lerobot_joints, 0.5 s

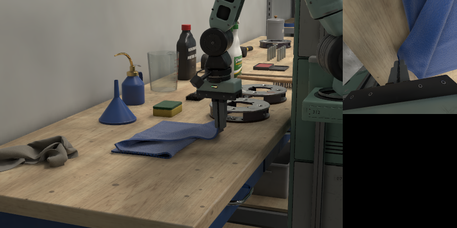R joints 66 22 -15 140 6 21 -78, 261 -427 43, -6 3 -100, -15 -99 -2, 4. Torso joints 711. Camera 1663 27 432, -89 -38 -24, -39 92 -2
{"j1.pos": 66.4, "j2.pos": 21.6, "j3.pos": -15.3, "j4.pos": 140.3, "j5.pos": 6.4, "j6.pos": 21.1, "j7.pos": -78.3, "grip.pos": 3, "t1.pos": 711.1}

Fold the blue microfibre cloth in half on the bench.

{"j1.pos": 71.9, "j2.pos": 20.8, "j3.pos": -17.7, "j4.pos": 119.7, "j5.pos": 11.2, "j6.pos": 46.6, "j7.pos": -75.3, "grip.pos": 3, "t1.pos": 711.2}
